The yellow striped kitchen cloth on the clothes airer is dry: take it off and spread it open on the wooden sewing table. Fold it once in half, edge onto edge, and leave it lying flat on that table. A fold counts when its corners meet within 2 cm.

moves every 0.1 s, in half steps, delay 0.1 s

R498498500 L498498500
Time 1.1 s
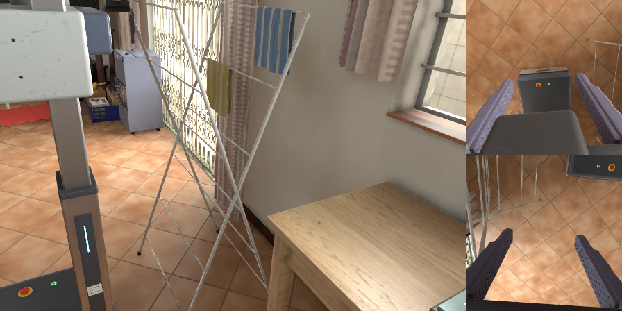C525 R400547587500600500412500453080e396484562 L285547602500600500588500547080e289484577

R488498500500496500500
R471498501500488500500
R449498501500478500500 L500498498
R429498502500468500500
R415498499500464500500
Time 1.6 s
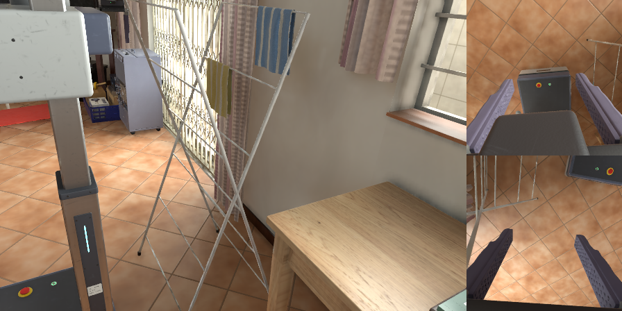C525 R391547588500600500419500442080e389484563 L285547602500600500588500547080e289484577

R409498496500462500500
R422498494502466500500
R438498493502472502500
R462498495500482502500
R482498497
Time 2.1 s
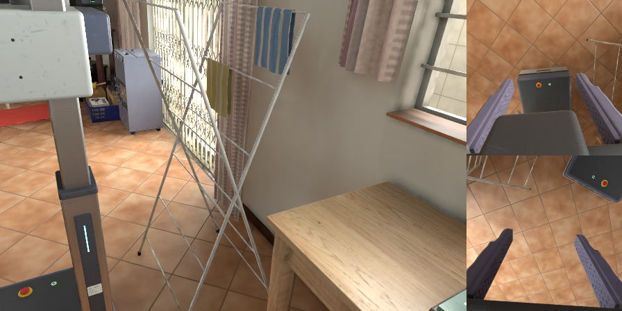C525 R374547587500600500437500423080e377484561 L285547602500600500588500547080e289484577

hold
R498498498
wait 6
R498502498 L498502500
R498508498e498510498 L498508500e500510500
R498518500e500520498 L498518500e500520500
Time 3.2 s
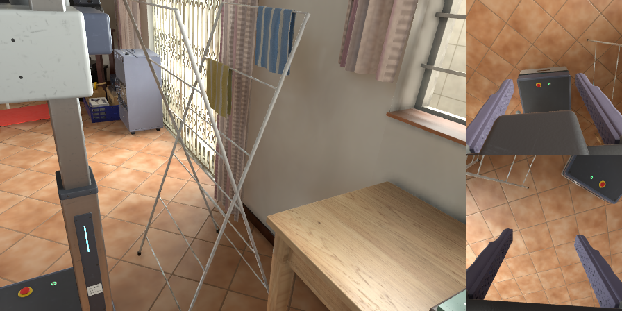C525 R374547586500600500437500422080e376485561 L285547602500600500588500547080e289485577

R500526500e500528500 L500526498e500528500
R500532500e500534500 L500532498e500534500
R500538498e500540498 L500538498e500540500
R498546498e500544498 L500546500e500544500
R498554500e500548498 L500554500e500548500
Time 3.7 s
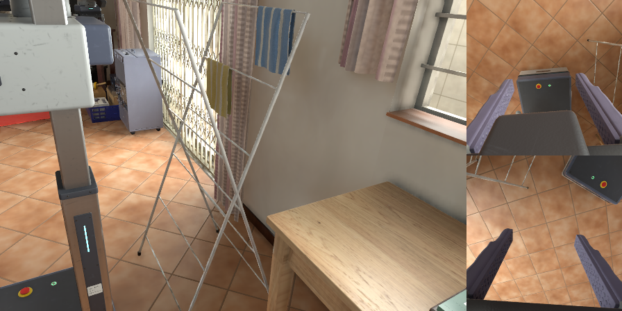C525 R374555586500600500437500422080e376493561 L285555602500600500588500547080e289493577

R498560500e500550500 L500560500e500550500
R500562500e500548500 L498562498e500548500
R500560498e500548498 L498562498e500548500
R500558498e500548498 L498558500e500548500
R500560500e500548498 L500560500e500548500
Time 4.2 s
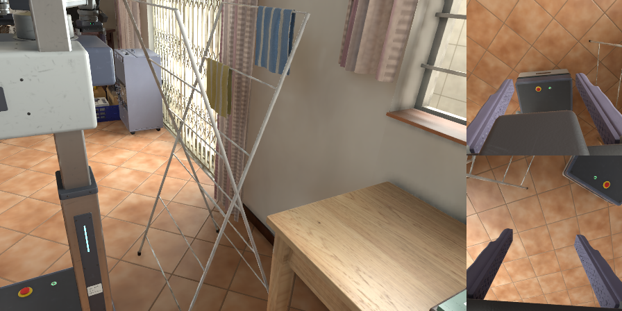C525 R374567586500600500437500422080e376506561 L285567602500600500588500547080e289506577

R498560500e500548500 L500560500e500548500
R498562500e500548500 L500562498e500548500
R498562498e500548498 L498562498e500548500
R500562498e500548498 L498562498e500548500
R500560500e500548498 L500560500e500548500
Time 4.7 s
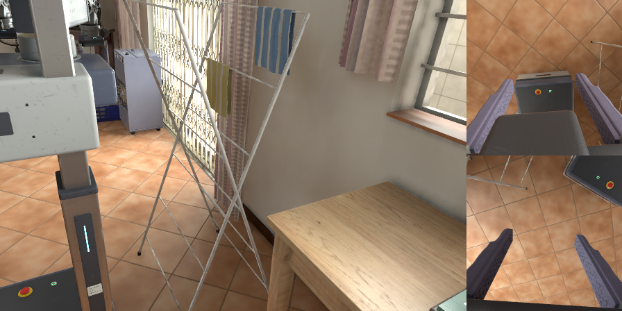C525 R373580586500600500437500422080e376518561 L285580602500600500588500547080e289518577

R500560500e500548500 L500560500e500548500
R500560500e500548500 L500560500e500548500
R500560498e500548498 L498560500e500548500
R498562498e500548498 L498562500e500548500
R498562500e498548498 L500562498e500548500
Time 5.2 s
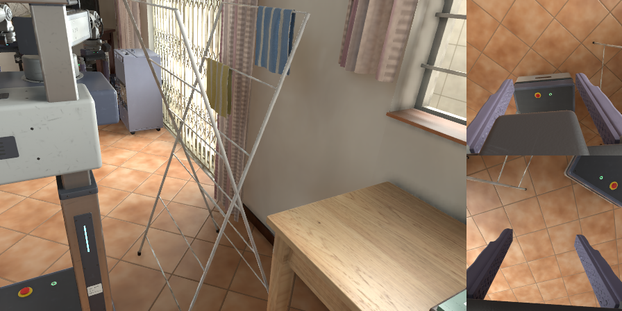C525 R374592586500600500437500422080e376531561 L285592602500600500588500547080e289531577

R498562500e500548500 L500562498e500548498
R500558500e500548500 L500558498e500548500
R500558498e500548498 L500558500e500548500
R500562498e500548498 L498562500e500548500
R500562500e500548498 L498562500e500548500
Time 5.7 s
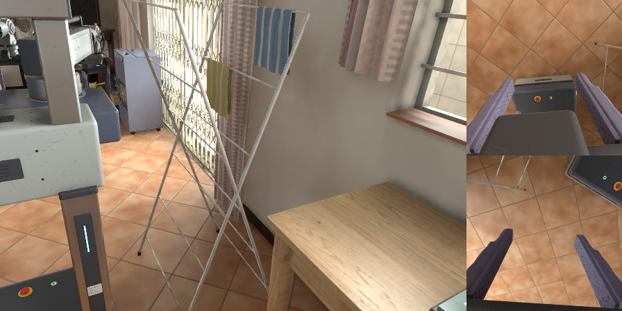C525 R374605586500600500437500422080e376543561 L285605602500600500588500547080e289543577

R500560500e500548500 L498560500e500548500
R498560500e500548500 L500562500e500548500
R498560498e498550498 L500560498e500550500
R498558500e500548498 L500558498e500548500
R500560500e500548498 L500560498e500548500
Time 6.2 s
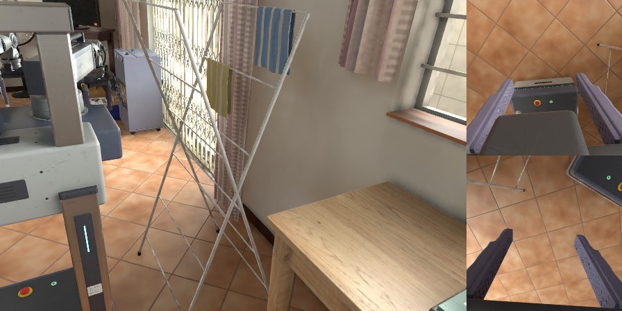C525 R373617586500600500437500422080e376556561 L285617602500600500588500547080e289556577

R500560500e500548500 L500560500e500548500
R500560498e500548498 L500560500e500548500
R500560498e500548498 L500560500e500548500
R500560500e500548498 L500560500e500548500
R500556500e500548500 L498556500e500548500
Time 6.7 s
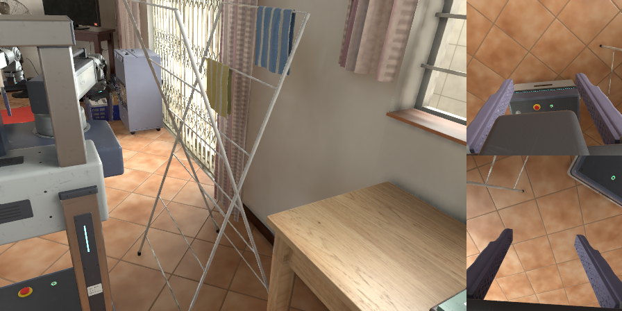C525 R374630586500600500437500422080e376568562 L285630602500600500588500547080e289568577

R498548500e498548498 L498548500e500548500
R498538498e498540498 L498540498e500540500
R498526500e500528498 L500526498e500528500
R500514500e500516498 L500514498e500516500
R500506500 L500506500
